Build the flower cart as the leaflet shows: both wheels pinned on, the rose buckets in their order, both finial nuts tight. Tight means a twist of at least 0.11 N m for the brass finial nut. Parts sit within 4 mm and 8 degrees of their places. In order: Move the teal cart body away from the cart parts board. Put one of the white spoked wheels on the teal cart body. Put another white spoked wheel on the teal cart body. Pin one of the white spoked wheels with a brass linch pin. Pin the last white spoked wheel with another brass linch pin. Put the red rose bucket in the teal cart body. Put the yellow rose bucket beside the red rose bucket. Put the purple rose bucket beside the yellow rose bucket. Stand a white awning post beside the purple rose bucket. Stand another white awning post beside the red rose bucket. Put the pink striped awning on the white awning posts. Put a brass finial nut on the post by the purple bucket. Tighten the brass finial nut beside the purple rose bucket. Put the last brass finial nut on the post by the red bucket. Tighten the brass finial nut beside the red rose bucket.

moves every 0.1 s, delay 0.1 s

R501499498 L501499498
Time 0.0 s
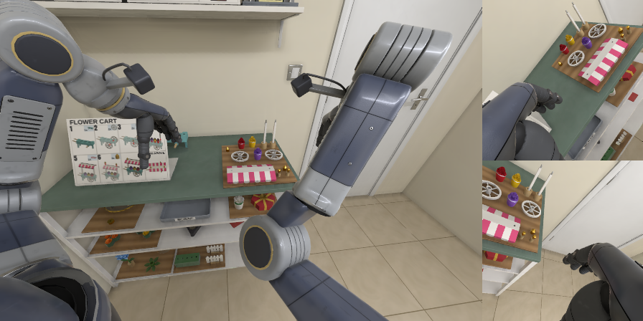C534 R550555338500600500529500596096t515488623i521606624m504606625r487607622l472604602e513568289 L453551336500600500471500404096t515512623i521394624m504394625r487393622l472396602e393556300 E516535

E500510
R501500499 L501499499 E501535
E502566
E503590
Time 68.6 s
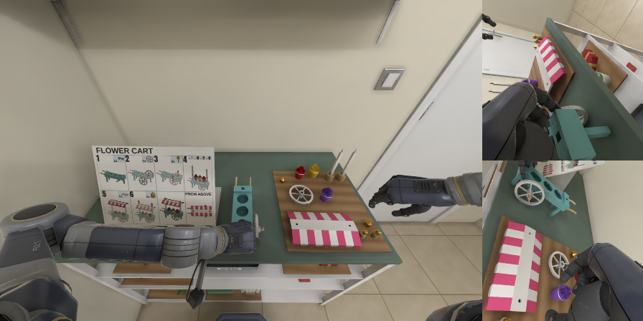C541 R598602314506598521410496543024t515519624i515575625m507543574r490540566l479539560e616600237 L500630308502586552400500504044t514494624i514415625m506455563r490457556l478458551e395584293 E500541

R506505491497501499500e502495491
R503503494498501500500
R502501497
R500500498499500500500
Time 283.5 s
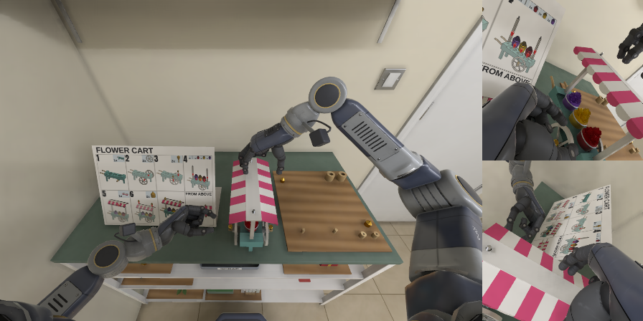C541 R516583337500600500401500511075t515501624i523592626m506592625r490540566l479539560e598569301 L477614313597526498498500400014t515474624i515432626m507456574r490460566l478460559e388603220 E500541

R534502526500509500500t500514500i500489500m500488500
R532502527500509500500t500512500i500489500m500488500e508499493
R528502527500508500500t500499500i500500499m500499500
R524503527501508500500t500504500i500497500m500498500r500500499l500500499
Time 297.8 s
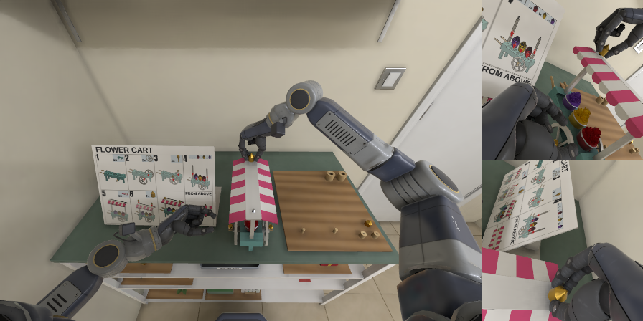C541 R508587355500600500410500544012t514532625i524560626m506558625r490544556l478542551e590568306 L477614313597526498497500400014t515474624i515432626m507456574r490460566l478460559e388603220 E500541

R501500499500501500500
hold
hold
R500500499500503500500
R500500499500507500500
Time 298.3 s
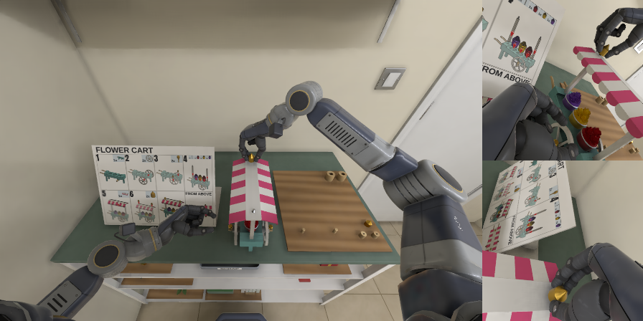C541 R508588355500600500411500546012t514532625i524560626m506558625r490544556l478542551e591567305 L477614313597526498497500400014t515474624i515432626m507456574r490460566l478460559e388603220 E500541

R500500498500511500500
R501500499500513500500
R501500499500514500500
R500500499500515500500t504513497m500496498e502491499
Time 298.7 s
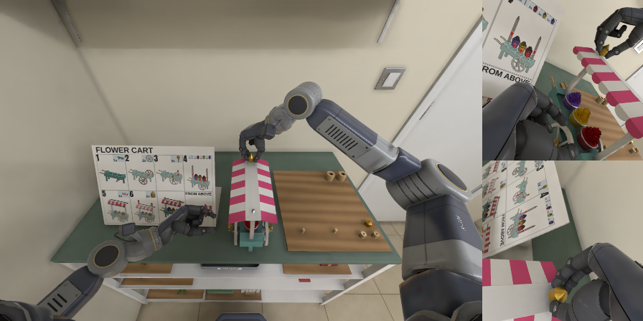C541 R508588355500600500419500559012t514532625i524560626m506558625r490544556l478542551e592566305 L477614313597526498497500400014t515474624i515432626m507456574r490460566l478460559e388603220 E500541

R500500499500515500500
R500500499500515500500
R500500499500515500500
R500500499501514500500
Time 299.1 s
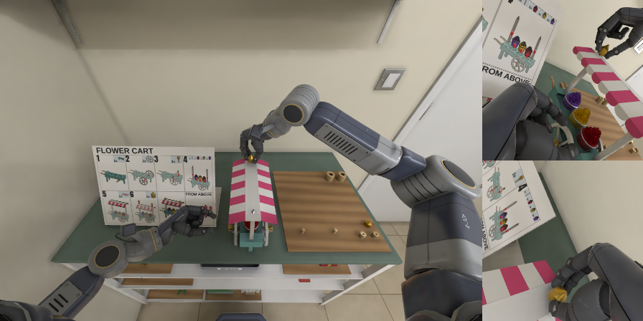C541 R508588355500600500435500576012t515532625i524560626m506558625r490544556l478542551e593563305 L477614313597526498497500400014t515474624i515432626m507456574r490460566l478460559e388604220 E500541

R500500499501514500500
R501500498500515500500
R501500498500515499500e494489503
R500500499500515499500
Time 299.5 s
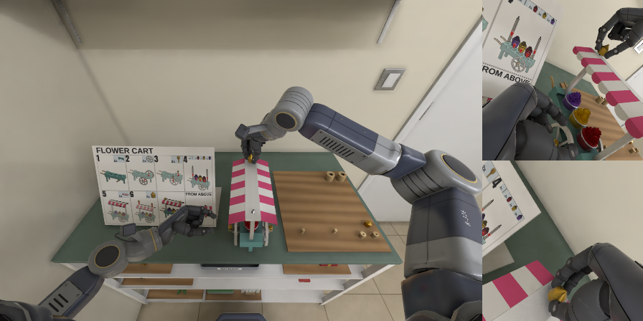C541 R508588355500600501453499589012t515532625i524560626m506558625r490544556l478542551e591560305 L477614313597526498497500400014t515474624i515432626m507456574r490460566l478460559e388604220 E500541

R500500499500515500500
R501500499500515500500
R501500499500514500500
R500500499500514500500
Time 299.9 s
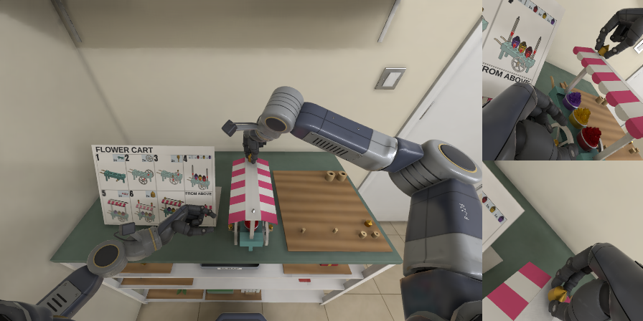C541 R508587355500600500475500597012t515532625i524560626m506558625r490544556l478542551e588556307 L477614313597526498497500400014t515474624i515432626m507456574r490460566l478460559e388603220 E500541

R500500499500515500500e489491505
R500500499500515500500
R501500499500515500500
R501501499500514500500
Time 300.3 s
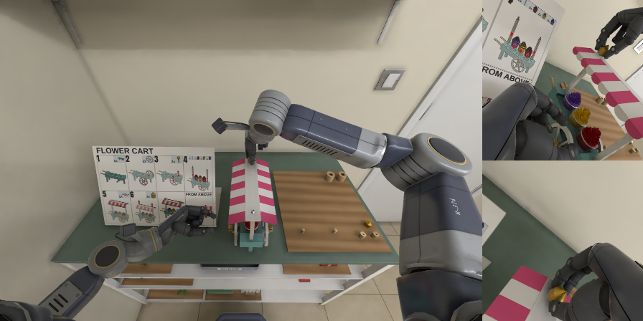C541 R508588355500600500497500600012t515532625i524560626m506558625r490544556l478542551e584553309 L477615313597526498497500400014t515474624i515432626m507456574r490460566l478460559e389604220 E500541

R500500499500511500500
R500500499500508500500t502514496
hold
R501500499500501500500
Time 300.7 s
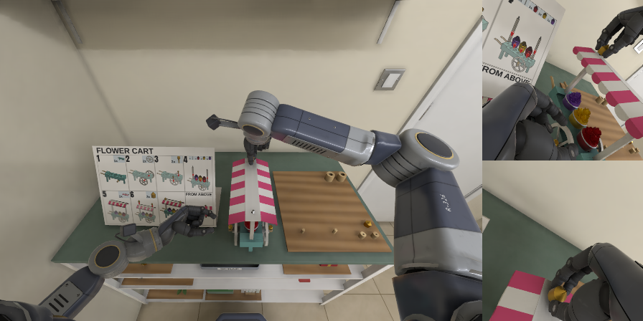C541 R508588355500600500515500599012t515532625i524560626m506558625r490544556l478542551e580552311 L477615313597526498498500400014t515474624i515432626m507456574r490460566l478460559e389604220 E500541

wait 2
Rt502510497i499493498m500497499
Rt501504499i500498499m500499499
Rt500499500i500501500m500501500
Rt500498500i500502500m500502500
Rt500497500i499503500m500503500
Rt500496500i499504500m500505500
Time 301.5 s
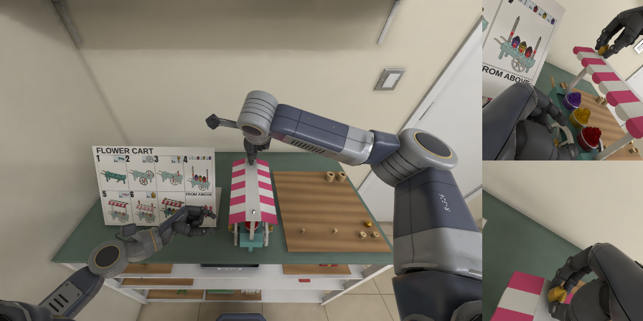C541 R508588355500600500516500599015t514530625i524562626m506560625r490544556l478542551e579552311 L477615313597526498497500400014t515474624i515432626m507456574r490460566l478460559e388604220 E500541

Rt501491499i500510499m500511500r500498503l501498502
Rt501493499r500499503l500499503
Ri500505500r500498506l501498506
Rt500499500r500499503l500499504
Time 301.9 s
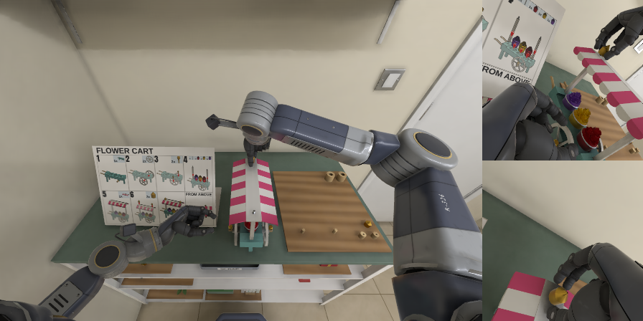C541 R508589355500600500516500599031t515523624i524570625m506569625r490542558l478541553e579552311 L477615312597526498497500400014t515474624i515432626m507456574r490460566l478460559e388604220 E500541

hold
R500498498r500500502l500500502
R500496498500499500500
R501497498500494500500r500500502e505497497
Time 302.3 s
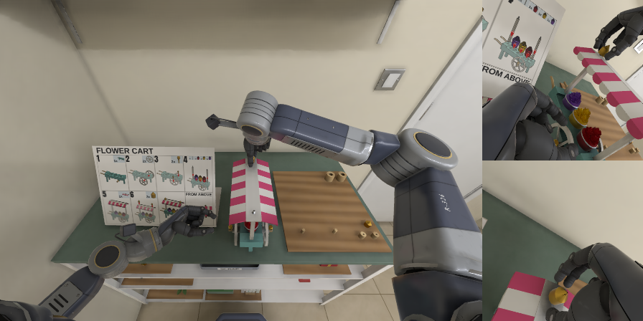C541 R508588355500600500516500599034t515522624i523571626m506571625r490541562l478539557e579552311 L477615312597526498497500400014t515474624i515432626m507456574r490460566l478460559e388604220 E500541

R501499499500487500500r500500502l500500502
R501499499500478500500
R501499499500471500500l501500501
R502500499500469500500r500499501e521514491
